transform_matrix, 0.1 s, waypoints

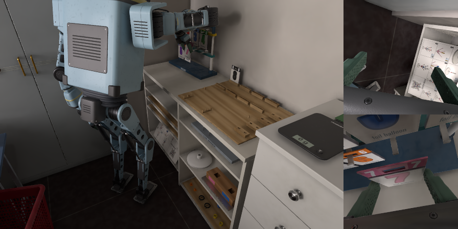R 555 -192 950, 38 -21 -90, -50 -87 -1, 74. L 132 298 441, 55 -22 -80, 66 -48 58, 110. Base. Camera -882 -819 1435, 74 39 -55, 45 -89 -3
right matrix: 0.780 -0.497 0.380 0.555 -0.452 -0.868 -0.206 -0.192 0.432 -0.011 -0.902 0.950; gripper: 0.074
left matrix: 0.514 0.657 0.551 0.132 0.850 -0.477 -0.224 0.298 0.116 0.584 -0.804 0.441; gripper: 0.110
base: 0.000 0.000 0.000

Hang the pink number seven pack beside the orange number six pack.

right matrix: 0.780 -0.497 0.380 0.555 -0.452 -0.868 -0.206 -0.193 0.433 -0.011 -0.902 0.946; gripper: 0.064
left matrix: 0.517 0.660 0.546 0.132 0.849 -0.479 -0.225 0.298 0.113 0.579 -0.807 0.441
base: 0.000 0.001 0.000
